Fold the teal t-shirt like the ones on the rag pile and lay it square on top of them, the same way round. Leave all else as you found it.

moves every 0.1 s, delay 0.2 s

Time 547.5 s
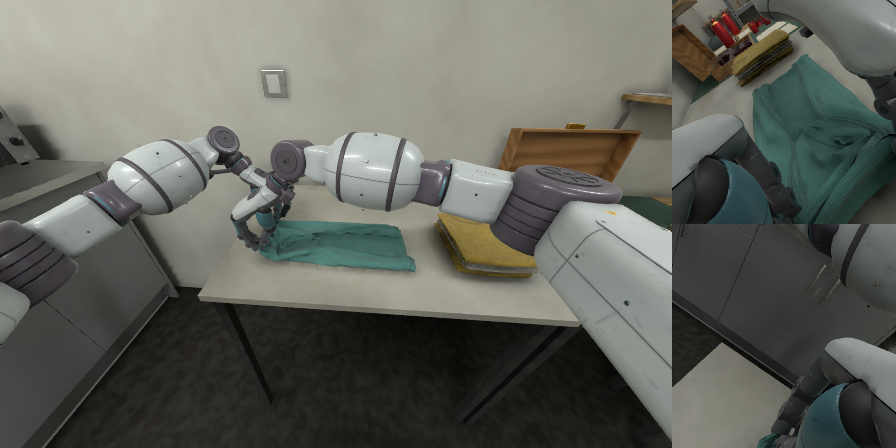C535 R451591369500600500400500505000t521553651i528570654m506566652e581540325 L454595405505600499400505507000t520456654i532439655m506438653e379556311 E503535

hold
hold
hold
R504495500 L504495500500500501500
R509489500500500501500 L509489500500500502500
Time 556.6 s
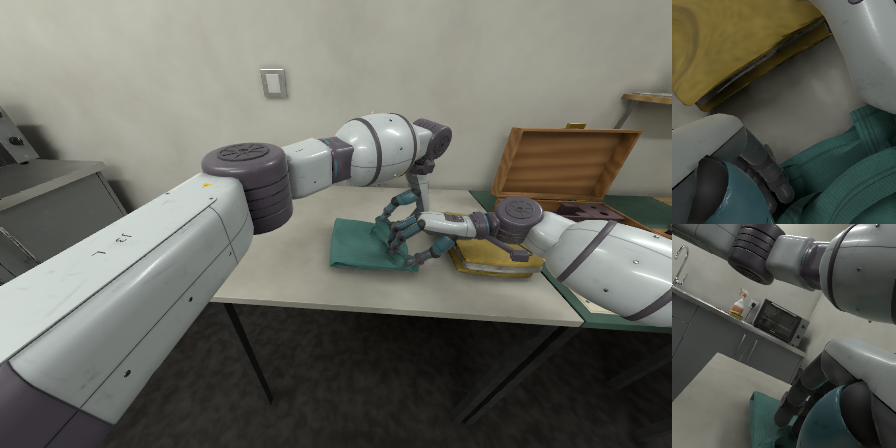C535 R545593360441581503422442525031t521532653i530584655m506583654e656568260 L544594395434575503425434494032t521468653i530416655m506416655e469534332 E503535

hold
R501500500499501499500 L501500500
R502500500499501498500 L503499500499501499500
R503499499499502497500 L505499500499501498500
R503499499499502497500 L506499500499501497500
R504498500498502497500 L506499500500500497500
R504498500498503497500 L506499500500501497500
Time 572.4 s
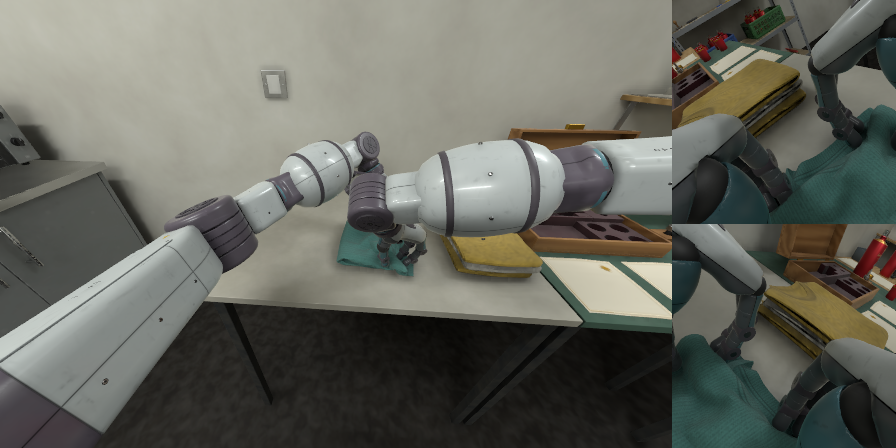C535 R541600364496599514596500529029t522531654i530578655m506584654e619518308 L544600395496599490406500535033t521475654i530425655m506418655e448557333 E503535

Rt499505500i500495500 Li500508499m499505500
Rt499507500i500494500 Li500509499m499505500
Rt499503499i500493499 L499506502m500505500
Ri500492499 Li500508499m500505500
Rt500505499 Li500503499m500505500
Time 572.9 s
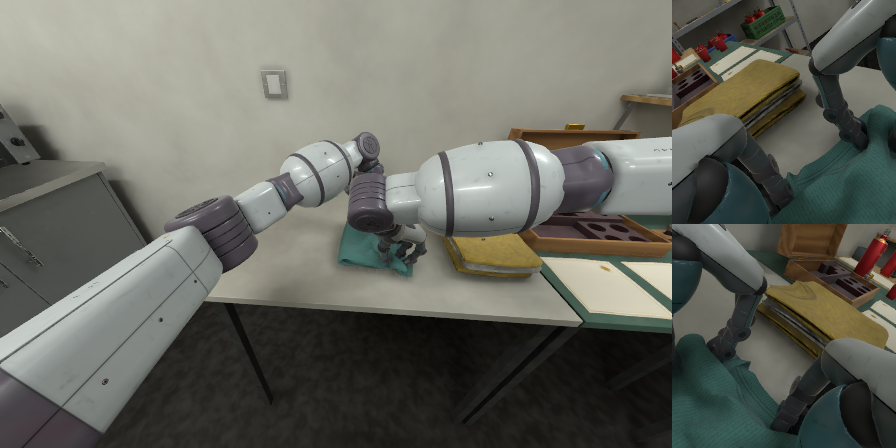C535 R541600364496599514596500529022t522536654i530572655m506584653e619518308 L544600395497599490406500535028t521476653i530431656m506424654e448557333 E503535

Rt501518496i499489496m500498500 Lm500502500
Rt502529491i499483492m500495499 L499507501t501485498i499509497m500503499
R500506501t503535487i499478490m500492498 Lt502473495i499515494m501506497
Ri499478490 Lt503462490i498521490m501510495
L499506502t503465490i498520491m501510496
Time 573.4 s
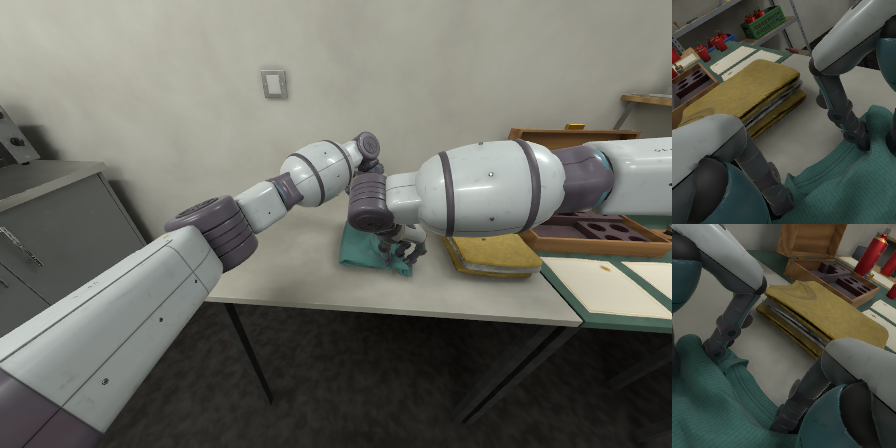C535 R541600364496599514596500529015t522540653i530568655m506582653e619518308 L544600395496599490406500535022t521476654i530438655m506428654e448557333 E503535

Rt503529489m500496499 Lt502467490m500509497
R500506500
Rt504530488i495477490 Lt502467489m500508497
Rm500495499
Lt502466489m501508497
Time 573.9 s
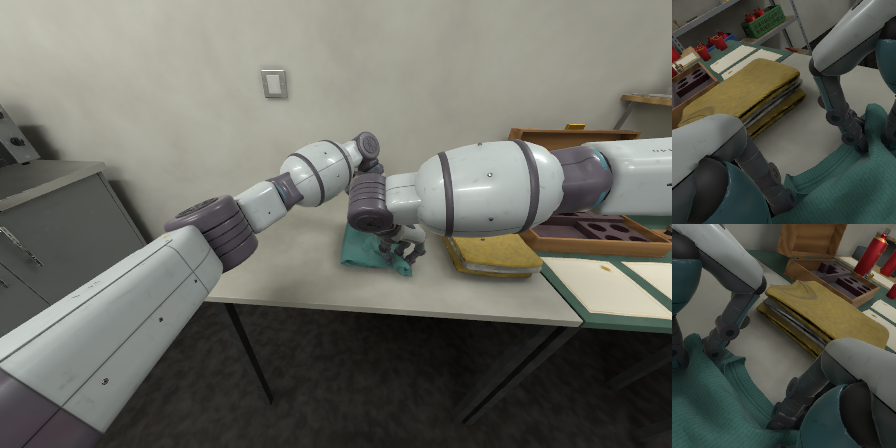C535 R541600364496599514596500529009t521544652i534568655m506578652e619518308 L544600395496599490406500535009t522467653i531441654m506435652e448557333 E503535

Ri497476490
Ri497475489 Lm500508497
Rt505530488 Lm500509496
Rm500495499 Lt502466488
hold
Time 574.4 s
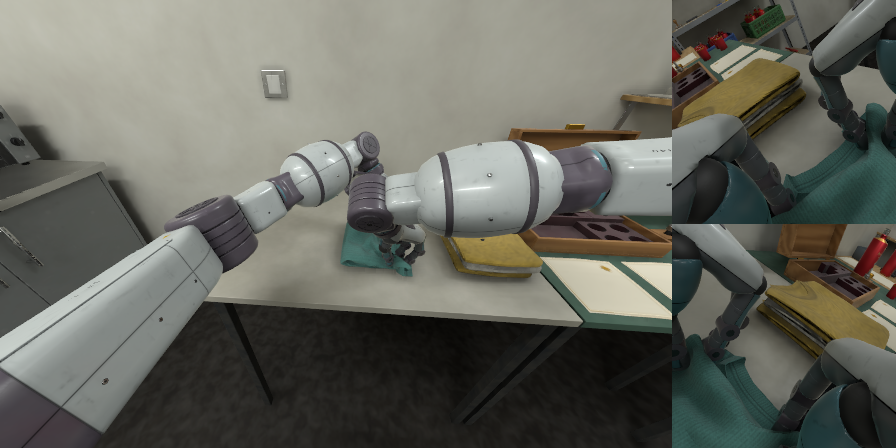C535 R540600364496599514596500529009t519544652i530569656m506577652e619518308 L544600395496599490406500535008t523466653i531440654m506436653e448557333 E503535

hold
L500506501
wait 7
L500507501
hold
L500506501
Rt504531488
hold
hold
Ri496475489
Rm500495498
hold
Ri497474489
hold
hold
R500504500499499500500 L500504501
R500502499t506532488 L500502501
R500500499 L500500501
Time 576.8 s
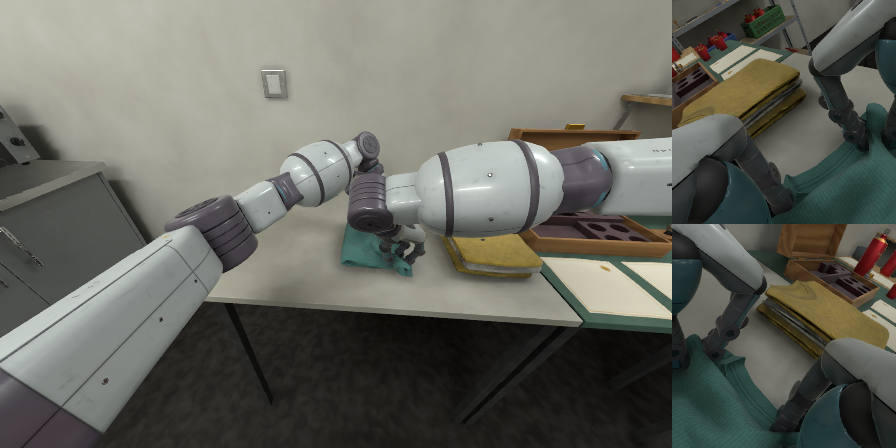C535 R541600364496599514596500529009t519544653i529568656m506577652e619518308 L544600395496599490406500535008t523466653i531440654m506436653e448557333 E503535

R500498499i499474489m500495499 L499498501
R499497500t506532487i499473489m500494499 L499496501
R499495500 L499494501
R498493500t505533486 L498493501
R498492500500499500500t505534486i497473488m501493497 L498493501
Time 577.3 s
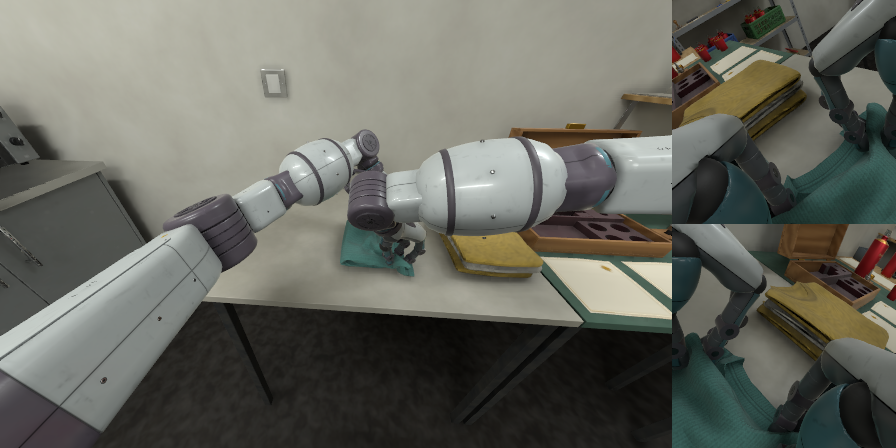C535 R540599363496599513595500530008t520544653i532568656m506577653e619517307 L543599395496599490406500535007t522466653i531440654m506437653e448556333 E503535

R498492500 L497492500
R498491500 L498491500
R497490500499499500500 L497490501500499500500
R497490500e499492500 L497490501
R497490499e497487499 L496489501
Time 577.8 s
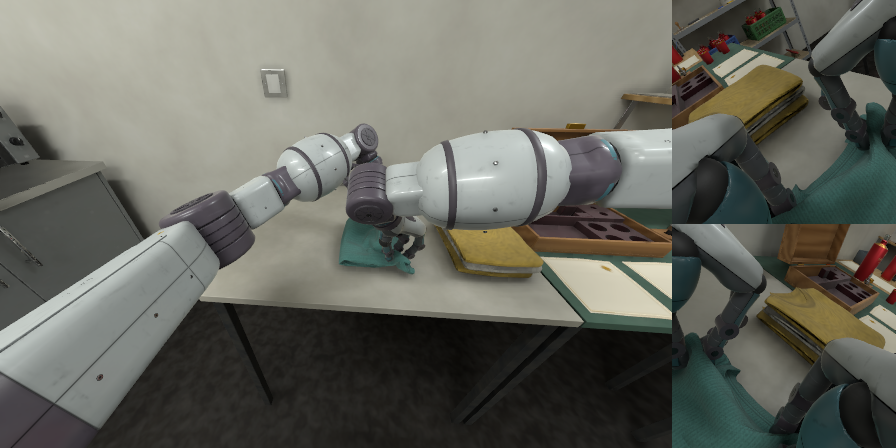C535 R539595363496599513595500531008t519543653i529568656m506576653e619516307 L542595395496599490406500535007t522466653i531440654m506437653e447555333 E503535

R496489499500499500500e495483499 L495488500
R495488499e494481499 L494488500500499500500
R495487500500498499500e493480499 L492486501500499499500
R494485500e493485500 L491485502500498498500
R493485499499498498500e491490502 L490486501500498498500
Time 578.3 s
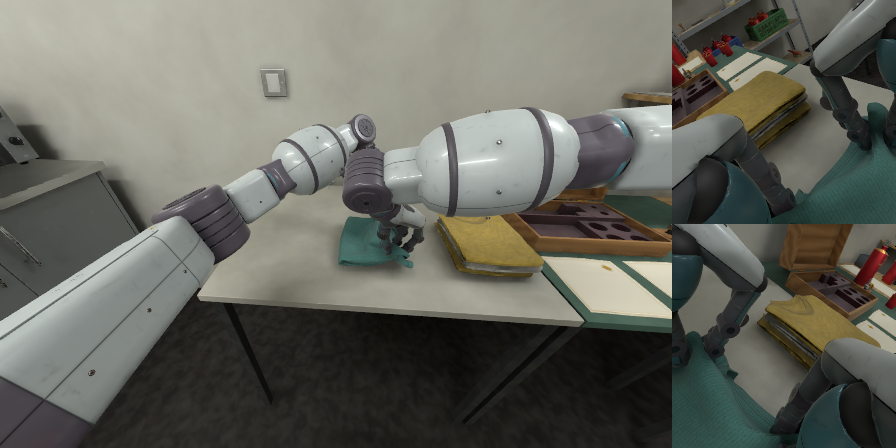C535 R537589363496599513595500532008t519543653i529568656m506576653e617509306 L540589395496599490406500533007t522466653i531440654m506437653e444552333 E503535

R492485500499498498500e492491502 L490485501500498498500
R492485500500498497500e492490502 L490484501500498498500
R494485500500497497500e492489501 L491485501500498497500
R495485499500497497500 L492485501500498497500
R497486499499497498500 L493486501499498497500
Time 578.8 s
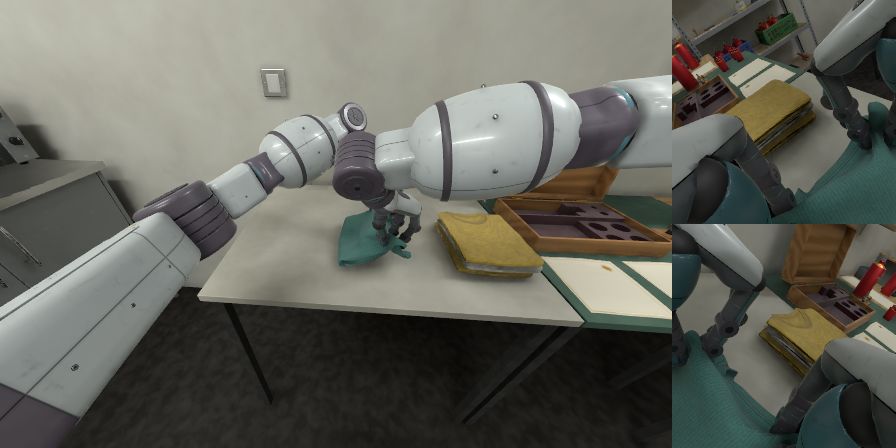C535 R534582363498599513594497535008t519543653i529568656m506576653e613502307 L536582396500599490405503531007t522466653i531440654m506437653e438550333 E503535

R498486499499497498500 L494486501499498498500
R499487500500497498500 L496487500500497498500
R500487500500497498500 L496487500500497498500e489494499
R500488499500497498500 L496487499500497498500
R501487498500496498500 L496487500500496498500
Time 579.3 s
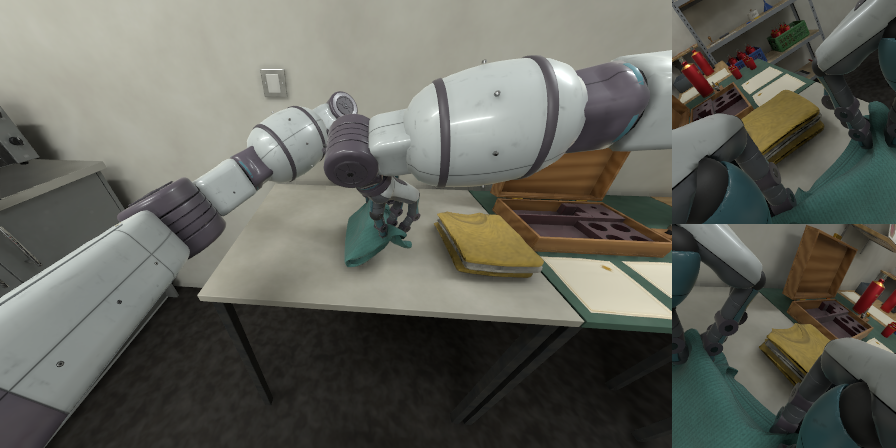C535 R532574363502599512592493540008t519543653i529568656m506576653e611498306 L532574396505599490404508526007t522466653i531440654m506437653e433549333 E503535

R501488498500496498500 L496488499500496498500
R501488498500496498500e502490495 L495488499500496498500
R501489498500496498500e501490495 L496488498500496498500
R501489498500495498500 L496489498500496498500
R502490498500495498500 L496490498500496498500
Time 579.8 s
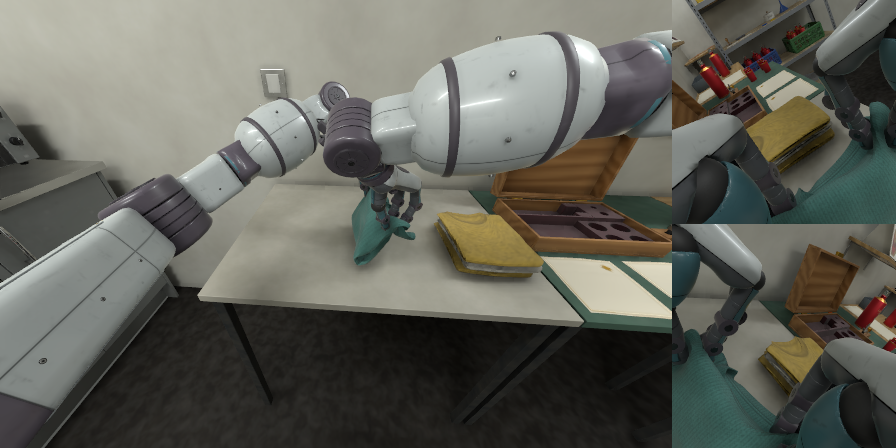C535 R533568362505599513589490545008t519543653i529568656m506576653e611494305 L531568396509599490403511519007t522466653i531440654m506437653e428548332 E503535

R502490498500495498500 L496490499500496498500
R502491498500496498500 L497490498500496498500
R502491498500496499500 L497491498501496498500
R502492498500496499500 L497492498501496498500t503466489
R502492498500496499500 L497492498500496498500
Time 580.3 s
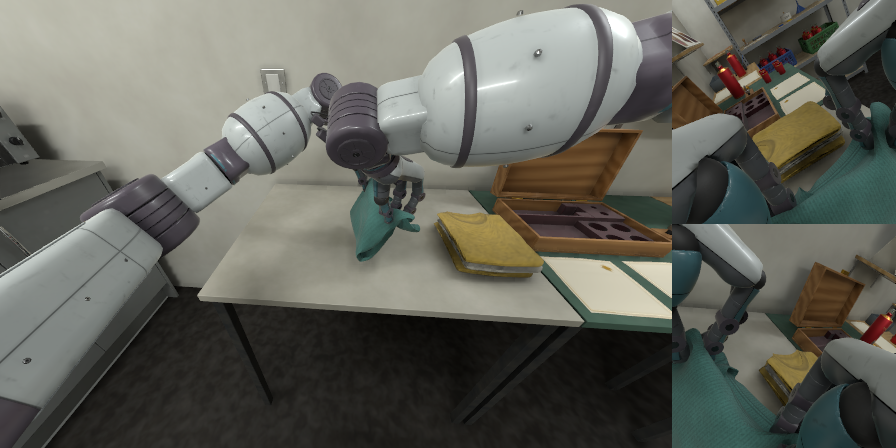C535 R534562362507599514584487552008t519543653i529568656m506575653e613491302 L529562394513599491402514512007t521466653i531440654m506437653e423547331 E503535

R502493498500496498500 L497493498500496499500
R502494499500497499500 L497494499500497499500m501509496
R501497499500498499500 Lt504466488
hold
hold
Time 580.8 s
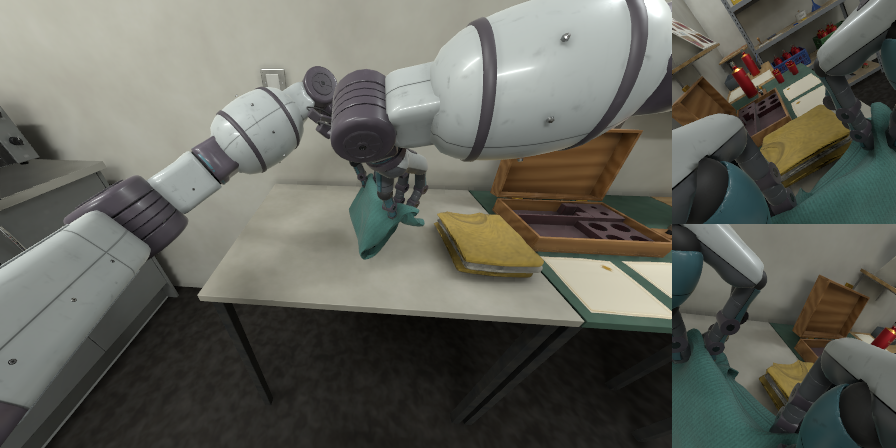C535 R535558361509599514581484557008t520543653i529568656m506575653e615489300 L528558393516598493402516506007t521465653i531440654m506436654e418548330 E503535

Lm500510495
L500500500
hold
hold
Ri500472488
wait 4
R504498499500497500500 L501498498501496500500
R508496498500494500500e513496489 L502496496501493500500
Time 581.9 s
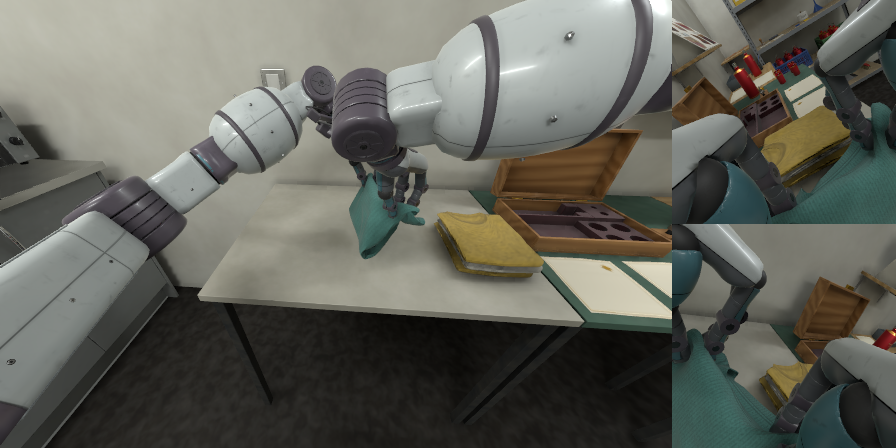C535 R535558361509599515580484558008t520544653i529568656m506575653e615489300 L528558393516598492402517506007t521465653i531440654m506436654e418548330 E503535

R511494497501493500500 L503495494501492500500
R513494497501492500500 L504494494500493499500
R513495497500492500500 L504494494500492499500
R515495499500492500500 L504495495500492499500e490494498
R515495499500491500500 L506495494500492500500
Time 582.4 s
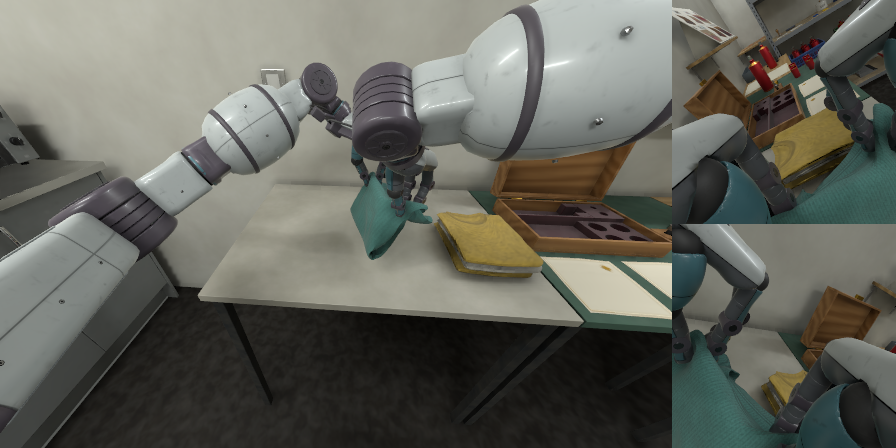C535 R539556360508598516574483565008t520544653i529568656m506575653e621488296 L529556391518598495402517495007t521465653i531440654m506436654e414548329 E503535

R516494498500490500500 L506494494500491500500
R517494498500490500500 L507493493500490500500
R517494498500490500500e527513480 L507494493501490499500
R518494498500490500500e527520481 L508495492501490499500t505466488
R519495499500490500500e528520479 L509495493500490499500
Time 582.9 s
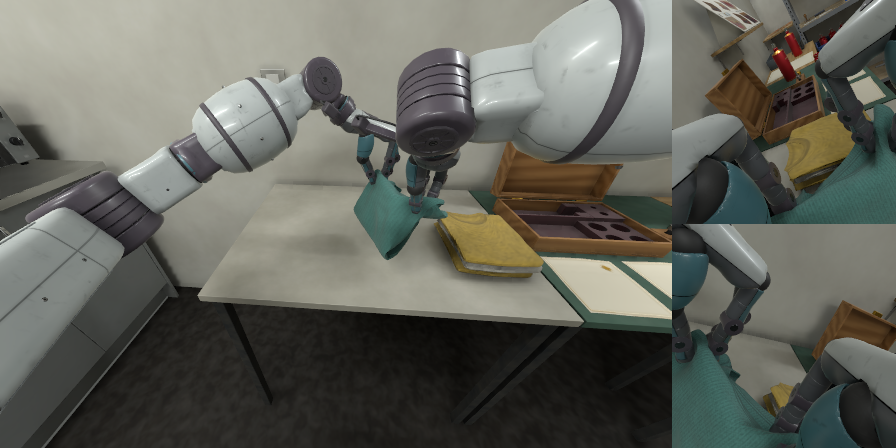C535 R547553359506598517562483576008t520543653i529568656m506575653e632490286 L532553388518598498404517479006t520465653i531440654m506436654e410545328 E503535

R520495499500490500500e528522478 L510494492500490500500
R521495499500489500500e528526477 L510494492500490500500
R521496499500489500500 L511495491500490500500
R521496500500489501500 L511496491500489499500
R521496500500489501500e523521473 L512496491500489500500
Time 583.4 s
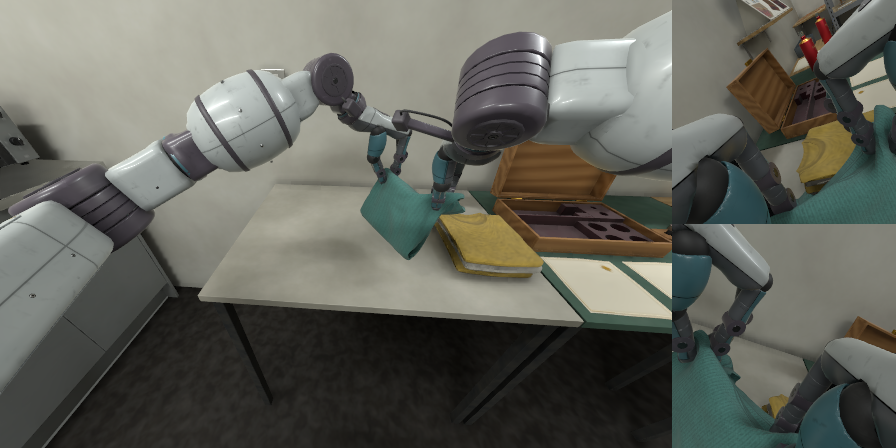C535 R557551359503598518547483586008t521543653i529568656m506575653e646501276 L537551385519598502409518462006t519465653i531440654m506436654e407542328 E503535

R522496500501488501500e524526471 L513497491500489500500
R524498500501488500500e521523471 L515497491501489500500
R525498501500488500500 L515499491501488500500
R525498501500488501500 L516497490500488500500
R526498501500488501500 L518497489500488500500
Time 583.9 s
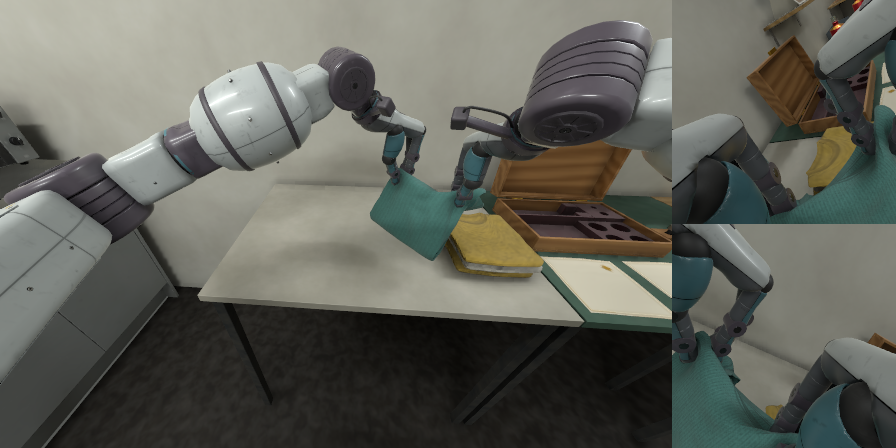C535 R568549359500598518529482594008t521543653i529568656m506575652e657511262 L544549380518598506418518445006t518464653i531440654m506436654e409538328 E503535

R528499501500487501500 L520499488500487500500
R529499502500487501500 L522499488500487500500e518487505
R530499502500487501500 L523499489500487501500
R530499502500487501500 L523498489500487501500
R530499502500487501500 L524499488500487500500
